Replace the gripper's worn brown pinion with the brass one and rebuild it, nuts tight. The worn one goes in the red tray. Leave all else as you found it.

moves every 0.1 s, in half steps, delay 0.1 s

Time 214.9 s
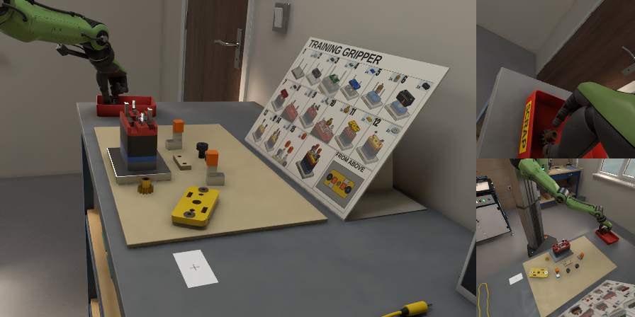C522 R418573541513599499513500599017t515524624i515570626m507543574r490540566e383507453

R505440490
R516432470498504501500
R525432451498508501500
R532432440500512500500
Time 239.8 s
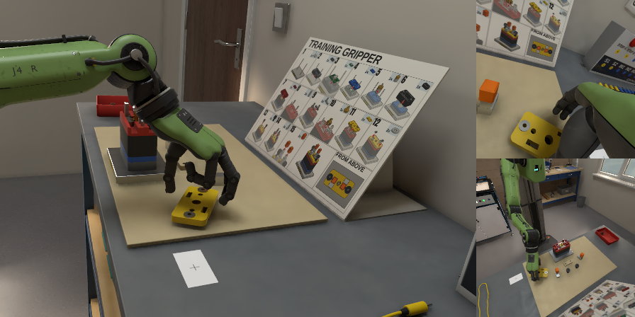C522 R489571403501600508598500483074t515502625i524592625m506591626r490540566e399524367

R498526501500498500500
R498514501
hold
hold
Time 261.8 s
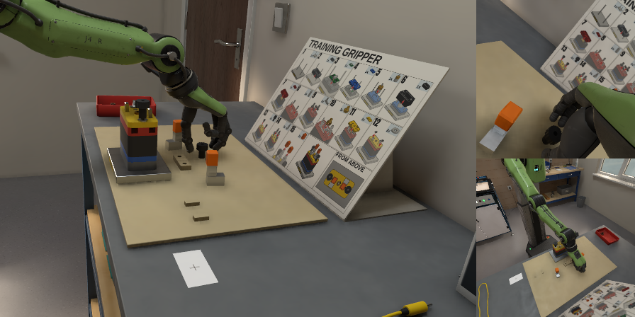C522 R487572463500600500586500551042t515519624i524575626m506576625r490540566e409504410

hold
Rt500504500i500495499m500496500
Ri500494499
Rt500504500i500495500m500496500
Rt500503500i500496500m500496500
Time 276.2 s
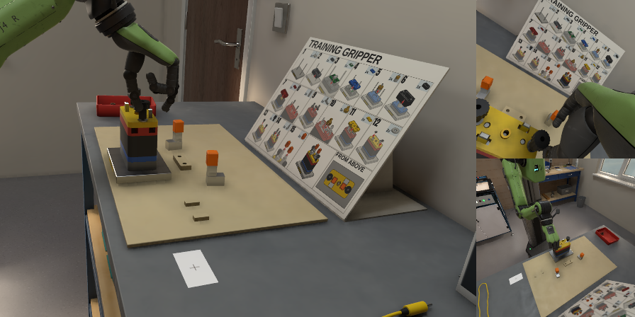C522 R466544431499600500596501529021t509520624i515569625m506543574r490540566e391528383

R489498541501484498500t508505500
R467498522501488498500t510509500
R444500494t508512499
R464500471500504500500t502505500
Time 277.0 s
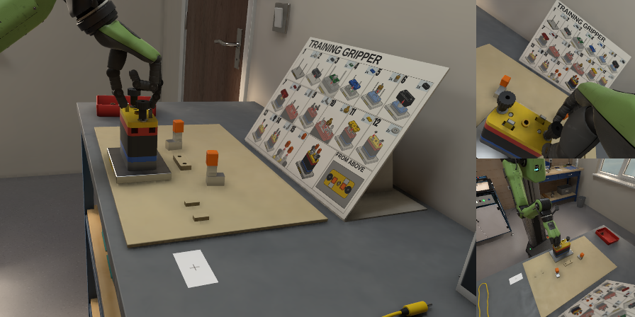C522 R459543430500600500595500530020t516524624i516575626m506543574r490540566e387531379

R557498508i499494500
R534498529500496500500i500498500
R497500539500488500500i500500499
R487500541501484498500i500501500
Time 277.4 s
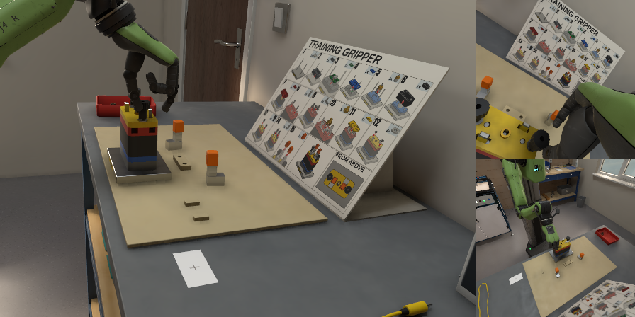C522 R466544431499600500596501529020t510521624i515569625m506543574r490540566e391528383

R491498540501484498500t508505500
R467498521502488499500t510509500
R444500494500494500500t507511499
R464502471500504500500t501504500
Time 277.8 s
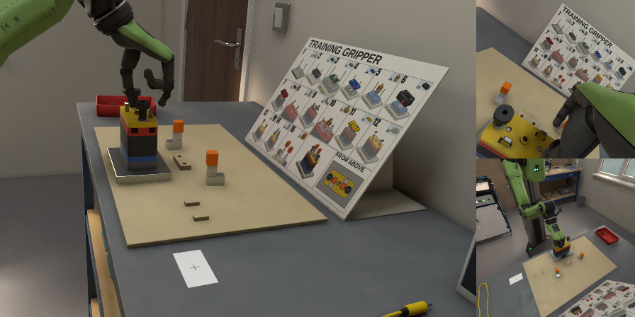C522 R460543437500600500592500538018t517523625i515570625m506543574r490540566e386531384

R503498461500514500500t498500500
R513500461500518500500
R511502459499516502500t498498500i499495499
R532500480498512501500t499499500i499494499
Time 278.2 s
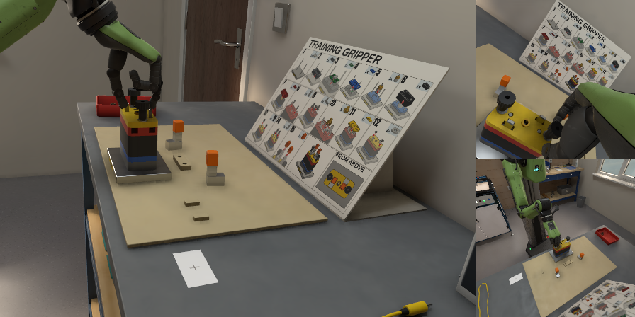C522 R459544430500600500595500530019t516525624i515575626m506543574r490540566e387531379

R557498510500506500500i500495499
R536498531500496500500i500499500
R498500536500488500500
R487500539501484498500
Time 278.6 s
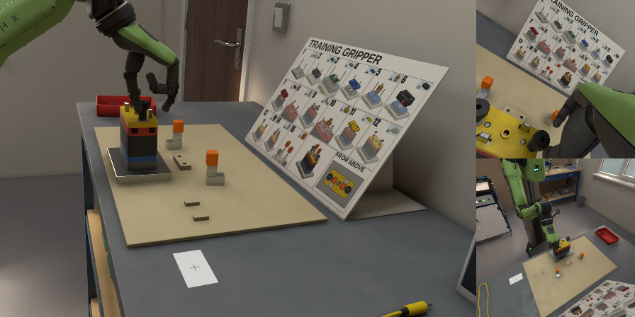C522 R466544431499600500596501529021t509520624i515570625m506543574r490540566e391528383

R495498539501486498500t508506500
R492498515502496499500t510509500
R487500483500506500500t508512499
R487502471500508500500t504510498
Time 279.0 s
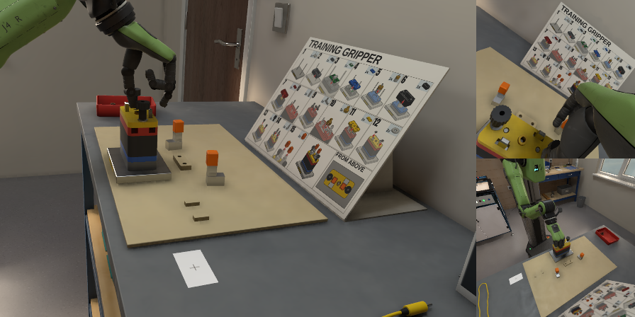C522 R463543436500600500594500535021t517521625i515570625m506543574r490540566e390529384

R492500480t501507499
Rt498504499
hold
R501500502t496501500
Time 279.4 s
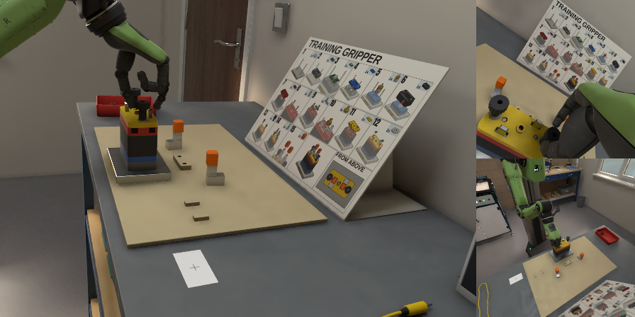C522 R461543432500600500595500532014t519528624i515570625m506543574r490540566e389530382

Rt496500500
Rt496500500
Rt497499500
R497500503t497499500
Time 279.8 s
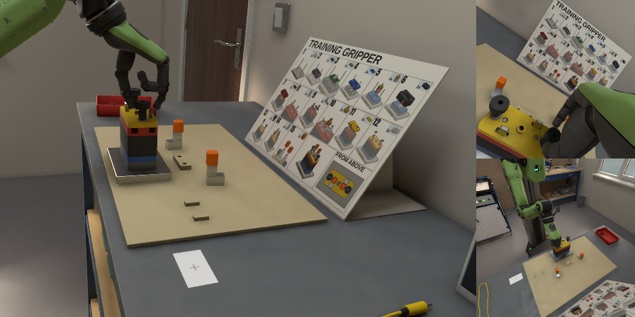C522 R461543432500600500595500532015t516526624i515570625m506543574r490540566e389530382

R476500511500492500500
R459500517500486500500t500499500
R479500500500496500500t501498500
R510500478500510500500
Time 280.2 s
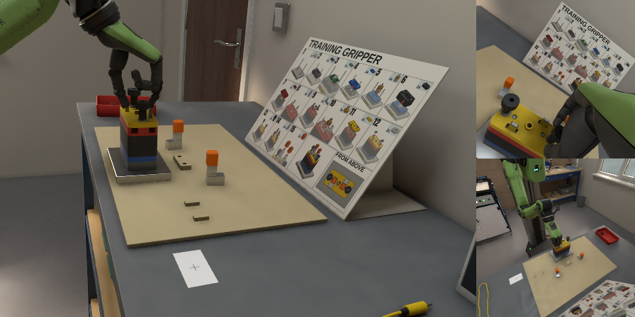C522 R456543434500600500593500538017t514525624i515571626m506543574r490540566e385531383

R515500460501518502500
R511502455501518502500i499496499
R533502478500512500500i500494499
R557498508i500495499
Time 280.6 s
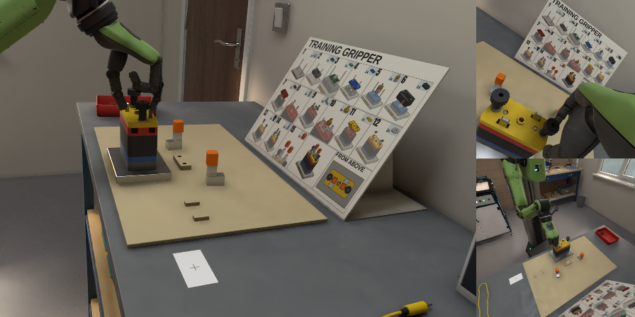C522 R460544427500600500596500527018t515524624i515571625m506543574r490540566e389530378

R536498531498496501500i500499500
R498500536498488501500
R487500539502484499500i500501500
R487498541502486499500t509504501
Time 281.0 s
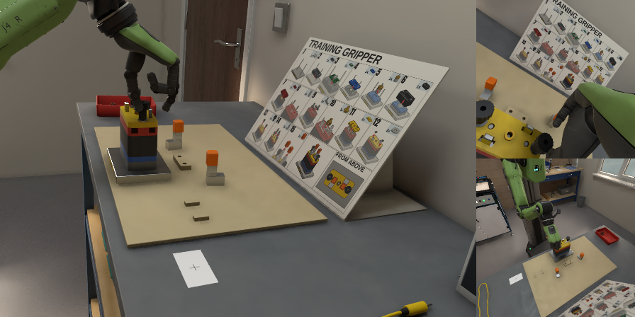C522 R465544433499600499595501532022t507519624i515569625m506543574r490540566e391528384

R465498523502488499500t511508500
R444502494t510511500
R466504471500504500500t502504499
R503498461500514500500t498500500
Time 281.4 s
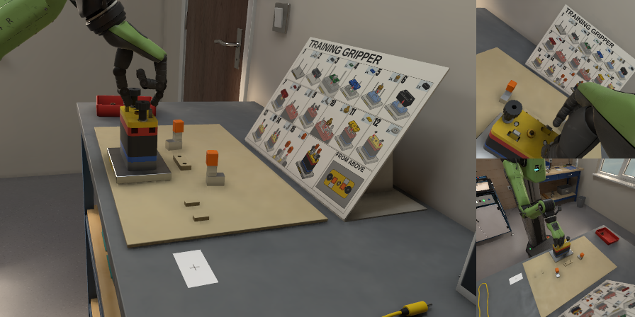C522 R457544435500600500592500538016t518525624i515570625m506543574r490540566e386531383

R513498459500518500500t497498500
R509502460498516501500t498498500i499495500
R532502482498512501500
R557498510500506500500i500495500
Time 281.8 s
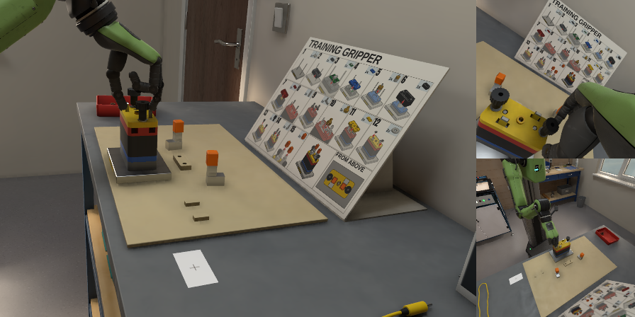C522 R460544428500600500596500528019t516524624i515571626m506543574r490540566e389530378

R536498529500496500500i500499500
R498502536500488500500
R487500541500484500500t503503500
R490498543502484499500t507506500
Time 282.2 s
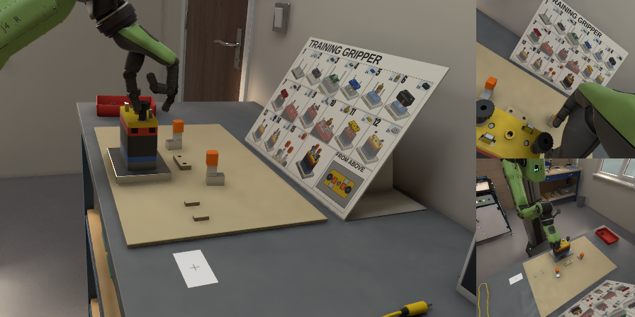C522 R465544433499600500595501532023t509518624i515569626m506543574r490540566e391528384

R467498521501488498500t508509500
R445500490t506511500
R464500471500504500500t501504500
R502498464500514500500t499499500
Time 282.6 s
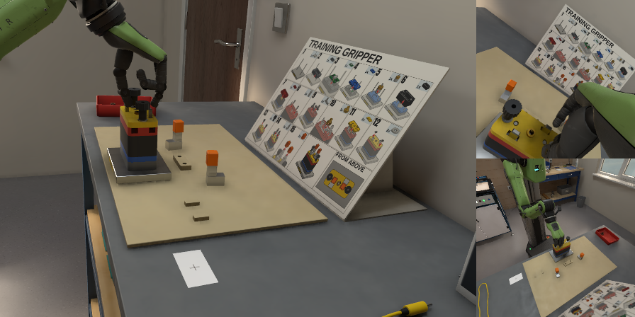C522 R457544435500600500592500538016t517526625i515570626m506543574r490540566e386531383

R513500461501518502500t498498500
R510502457499518502500i499495499
R533502479498512501500t499499500i499494499
R557498510i500495499
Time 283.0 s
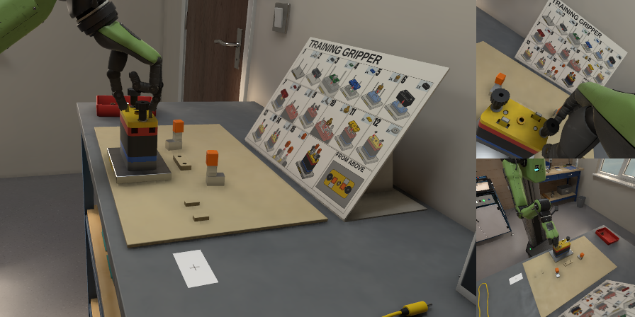C522 R460544428499600500596501527018t515524625i515571626m506543574r490540566e389530378

R536498531500496500500i500499500
R498500536500488500500
R487500539501484498500
R487500541501484498500t509504500
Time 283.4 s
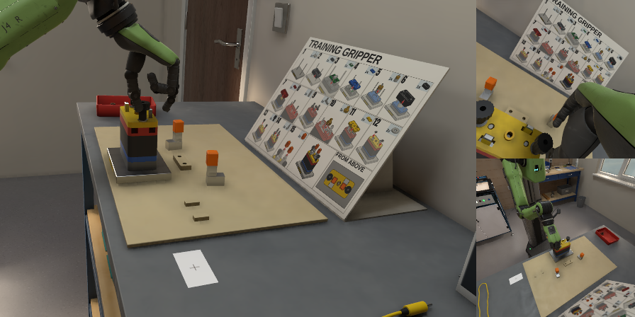C522 R465544433499600500595501532022t507519624i515570626m506543574r490540566e391528384

R465498523502488499500t511508500
R444500494t509511499
R466502471500504500500t502504500
R503500461500514500500t498500500
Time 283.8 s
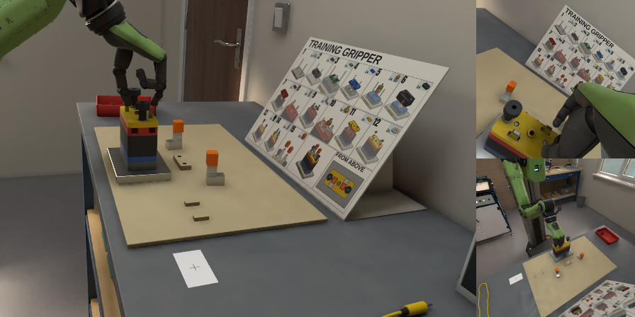C522 R457544435500600500592500538016t518525624i515570626m506543574r490540566e385531383

R513500459501518502500t497498500
R510502457499518502500
R533502479498512501500i500493499
R557498510i500495499
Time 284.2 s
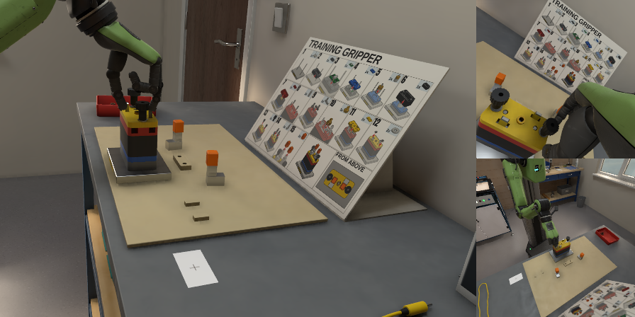C522 R460544427500600500596500527018t515524624i515571626m506543574r490540566e389530378

R536498531500496500500i500499500
R496500537500488500500i500501500
R486500542500484500500
R489498541501484498500t508504501
